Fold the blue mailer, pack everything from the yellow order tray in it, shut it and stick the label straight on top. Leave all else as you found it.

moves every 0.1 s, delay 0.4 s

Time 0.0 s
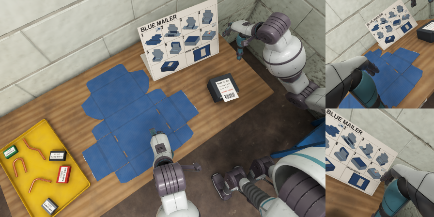C571 R585697397500600500466500594119t521487652i530630654m506630655e672720341 L500709275500600500534500406119t521513652i530370654m506370654e535691147

hold
B500501500
B498503501
B497507503
B495511504
B494514505
B492517506
B491520507
B489523508
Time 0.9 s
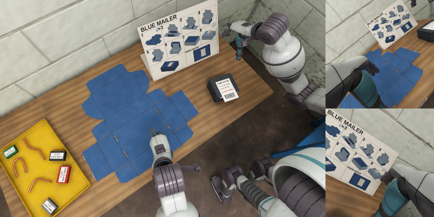C571 R584697396500600500466500594119t521487652i530630654m506630655e670720340 L499709274500600500534500406119t521513652i530370654m506370654e534691145

B488526510
B487529511
B486531511
B485533512
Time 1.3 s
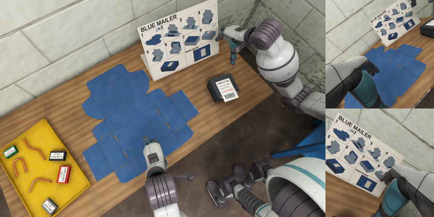C571 R573697388500600500464500593119t521487652i530630654m506630655e660720334 L491709265500600500536500407119t521513652i530370654m506370654e529691135

B484535513
B483536513
B482537513
B482538514
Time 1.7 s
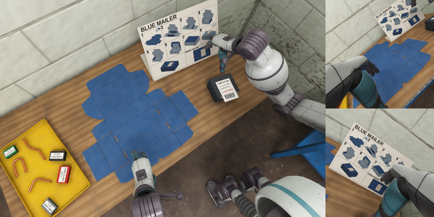C571 R560697377500600500461500592119t521487652i530630654m506630655e650720327 L482709252500600500539500408119t521513652i530370654m506370654e524691125

B482539514
B482539514
B482539514
B482539514
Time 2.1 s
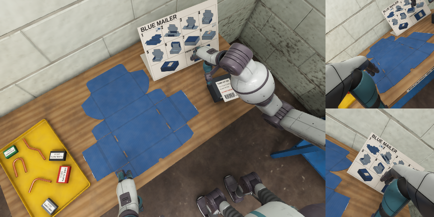C571 R543697362500600500458500591119t521487652i530630654m506630655e634720314 L469709233500600500542500409119t521513652i530370654m506370654e516691108

B482538514
B483537514
B483536513
B484534512
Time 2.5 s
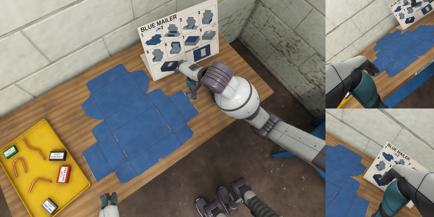C571 R524697344500600500454500589119t521487652i530630654m506630655e618720301 L456709212500600500546500411119t521513652i530370654m506370654e508691090

B485532512
B486530511
B487528510
B488525509
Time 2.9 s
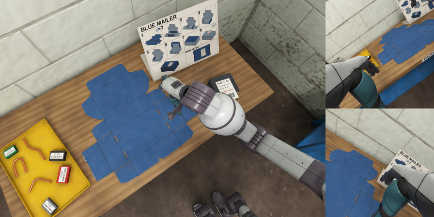C571 R505697324500600500450500587119t521487652i530630654m506630655e599720284 L444709190500600500550500413119t521513652i530370654m506370654e501691067

B490523509
B491520508
B493517506
B494513504
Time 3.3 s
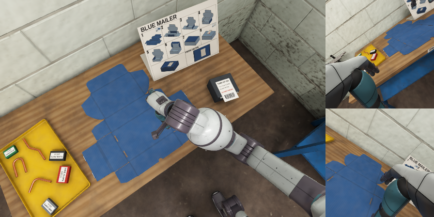C571 R493697310500600500447500585119t521487652i530630654m506630655e588720273 L435709173500600500553500415119t521513652i530370654m506370654e496691053

B495510503
B497506503
hold
hold
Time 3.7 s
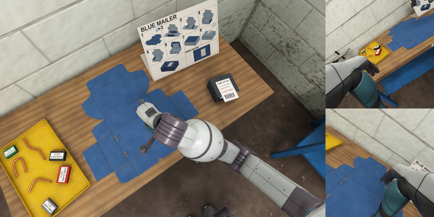C571 R485697300500600500445500584119t521487652i530630654m506630655e582720266 L430709162500600500555500416119t521513652i530370654m506370654e494691045

hold
hold
hold
hold
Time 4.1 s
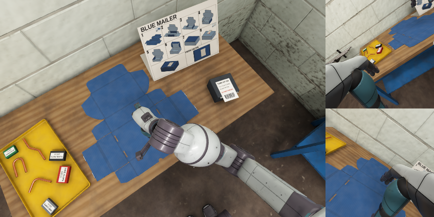C571 R482697297500600500445500583119t521487652i530630654m506630655e580720265 L429709159500600500555500417119t521513652i530370654m506370654e494691043

R500504502501493500500t500502501i500498501m500498500e514497511 L501506513504501503500
R500509505503487500500t500505501i500497501e528493522 L502513528509502506500
R502511507503484500500t500501500i500499500m500499500e534490526 L502517534511502507500
R502511506502483500500t500502501i500497501m500496500e533489524 L501517534511503507500
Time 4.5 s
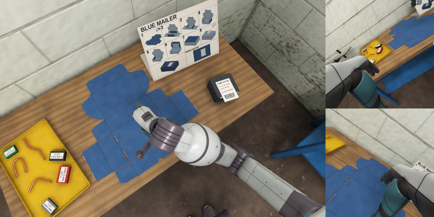C571 R483697298500600500445500583119t521487652i530630654m506630655e580720265 L429709160500600500555500417119t521513652i530370654m506370654e494691043

R501510505502484500500t500503500i500496500m500495500 L502517533511503507500
R501510504502484500500t500506501i500494500m500495500 L504517531511502507500
R501510504502483500500m500495500 L510513527513503507500
R501510506502483500500t500504501i500499500m500498500 L516508523514503507500
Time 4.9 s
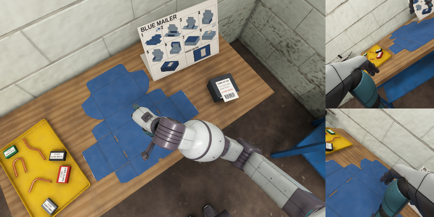C571 R483700299501600504433498574117t522490653i530627654m506629654e589718272 L429713169494599510553512416119t521514652i530370654m506370654e497698046

R501510506503484500500t500514502i500493502m500495501e519496508 L520506521514503507500
R501509506503484501500t500502500i500496500m500498500 L520507521514503507500
R501510506502484500500t500501499m500495500 L518508520514502507500
R500511505502484500500t500497499i500500499m500496500 L517509519513502507500
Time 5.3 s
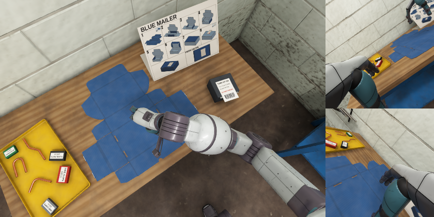C571 R483705301501600508417496555107t522494653i530621655m506623654e599716277 L431720183485595526547530417119t521514652i530370654m506370654e505708053

R500511505502484500500t500501499i500497500m500495500 L517509520513503507500
R501511506502484500500t500503500i500495500m500495500 L517509521514503507500
R502511506503484500500t500503500m500495500 L517508521514503506500
R502512505503484500500t500504500i500496500m500495500 L518509520513503506500
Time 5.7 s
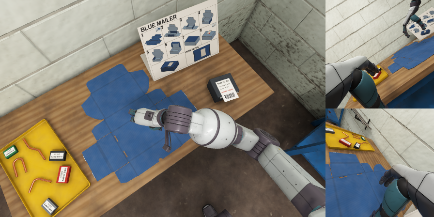C571 R484709304499599512406495533097t521500654i530616655m506619655e606714280 L439722193477586545540551424119t521514652i530370654m506370654e521713055

R501511506502484500500t500504500i500496500m500495500 L524508518511502505500
R500510507502484500500i500496500m500495500 L531508517510502504500
R502510506503484500500t500504500i500496500m500496500 L535507516510503504500
R502511506503484499500i500496500m500495500 L536507515510503504500
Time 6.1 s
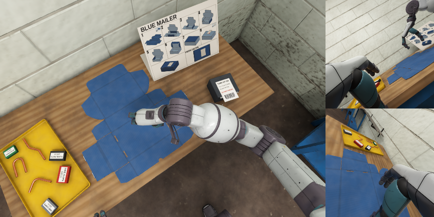C571 R484714307496599516401495509090t522502653i530612655m506613655e611711283 L446725202471573562531569434119t521514652i530370654m506370654e527712054

R501511505502484499500t500504500i500496500 L535507515509502503500
R501511505502484500500t500504500i500496500m500495500 L534508515509502503500
R502511505502484500500t500504500i500495500 L535508516509503503500e482502502
R501510505503484499500t500504500i500495500m500496500 L535507516509503504500
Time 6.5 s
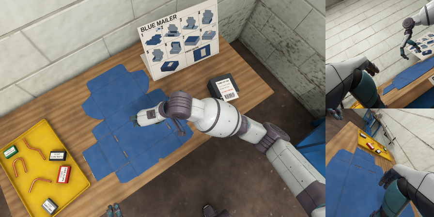C571 R484719310492598519402496482080t522507653i530607655m506606655e615708286 L460728211468558575523581447119t521514652i530370654m506370654e525709051

R500511505503485499500t500504500i500495500m500497500 L534507517509503504500
R501513505502487499500t500504500i500497500 L534507518510503503500
R502517503501492500500t500504500 L535507518510503503500
R501521501t500501500i500498500m500499500 L535507517509503504500
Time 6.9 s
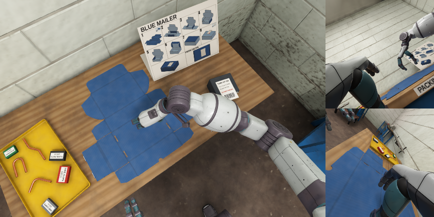C571 R485723311489597521408497461071t522510653i530603655m506602655e616706288 L474730217467547582518588457119t521514652i530370654m506370654e522710052

R500523500t500507499i500495499m500497499 L534507516509503504500
R500519499t500501500i500501500m500499500 L530506515508503503500
R500511499t500501500i500502500 L518504510505503501500
R500504500m500501500
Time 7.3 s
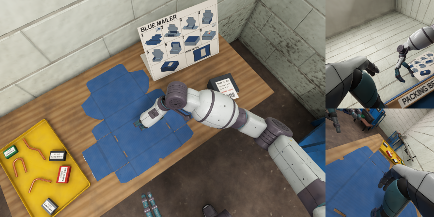C571 R485729313486597522417500445063t522515653i530598655m506599655e615705289 L489733225467533589512595470119t521514652i530370654m506370654e520716058

L500500501500501500500
hold
R500501500
R500503500
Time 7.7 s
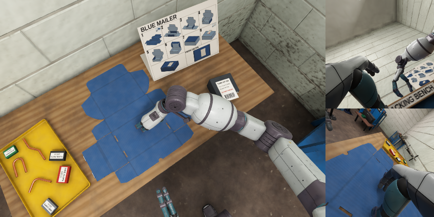C571 R485737313485597521417500444059t522518653i530597655m506598655e616707286 L501735230468521593507598480119t521514652i530370654m506370654e520722065

R500505500499500501500
R501506500
R501506500499500501500
R500505500499500502500
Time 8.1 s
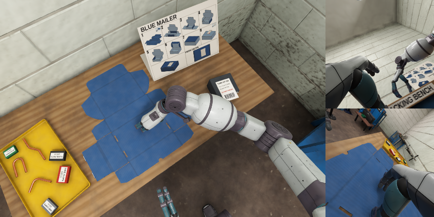C571 R485737313485597522417500445060t522517653i530598655m506598654e616707286 L501735231469521593507598480119t521514652i530370654m506370654e519722065

R500507500
R500507501499500501500
Rt501501500
hold
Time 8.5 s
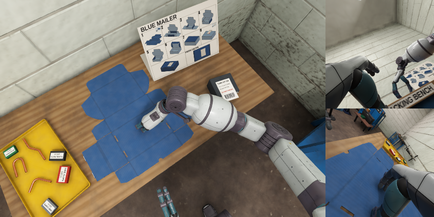C571 R485739313484597520417498445060t522517653i529598654m506598654e617708285 L501735231469521593507598480119t521514652i530370654m506370654e519722065

R499507501
Rt502501500
R500506500i501500500
R502504497
R505504492
R508504486t504502500
R510504483t505502501
